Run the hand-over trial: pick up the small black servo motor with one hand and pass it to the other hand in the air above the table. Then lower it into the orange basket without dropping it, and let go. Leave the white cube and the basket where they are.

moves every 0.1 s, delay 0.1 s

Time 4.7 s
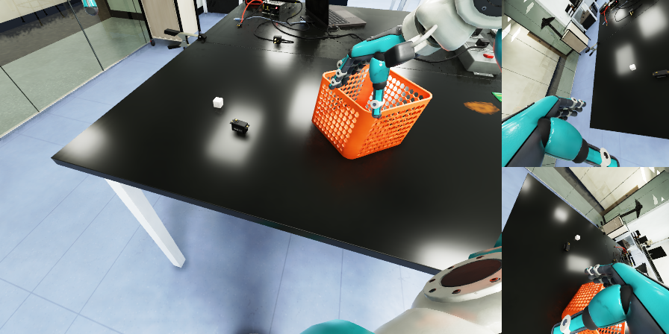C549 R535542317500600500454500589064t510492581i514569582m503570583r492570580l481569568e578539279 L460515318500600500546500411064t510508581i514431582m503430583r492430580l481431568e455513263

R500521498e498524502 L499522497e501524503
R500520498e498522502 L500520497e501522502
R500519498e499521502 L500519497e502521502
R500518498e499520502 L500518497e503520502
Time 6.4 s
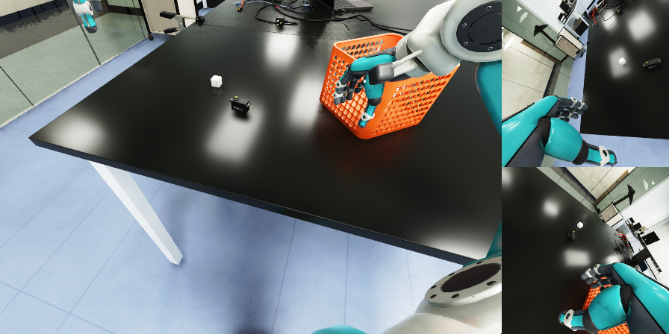C549 R534548317494600501470498595044t510505582i514557583m503560583r492560580l481560571e577547278 L458520318499600500537500407056t510501583i514436583m503436583r492435580l481436570e451519263

R481515522500515506500t500497500i500500499m500497500e492491514 L491522506500510499500t500505499i500498499m500501500e487513498
R480511524500513505500e482503520 L491519505500509499500m500499500e491509497
R478508526501512504500i500504500 L492518504500509500500e493509499
R473508530501513505500 L492521505500510500500
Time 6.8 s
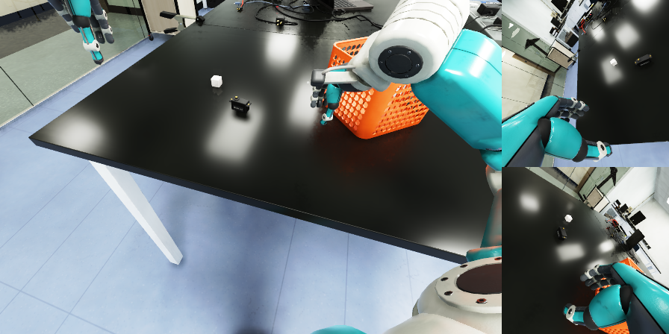C549 R526555327486599502491496600037t510509583i514555582m503556583r492557580l481559572e574545283 L455529321500600500522500403051t510498583i514438583m503437583r492436580l481436570e445525262

R468509535500515505500 L490524507500512500500
R465509537500516505500 L489526507500513500500
R465509537501516505500 L489526507500512500500
R466510537501516506500 L490524506500511500500
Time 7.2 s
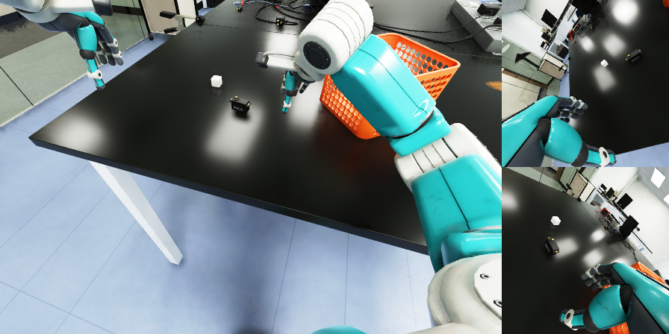C549 R513558342480598506513497599042t510505583i514557582m503557583r492557580l481558572e556552294 L451539325500600500505500400057t510502582i514436583m503436583r492436580l481436570e443530261

R468510537501515506500 L492522505501510500500
R470509534500514506500 L493519504501509500500
R473508529500513505500 L493517503500508500500
R479507522500510504500 L494514502500507500500
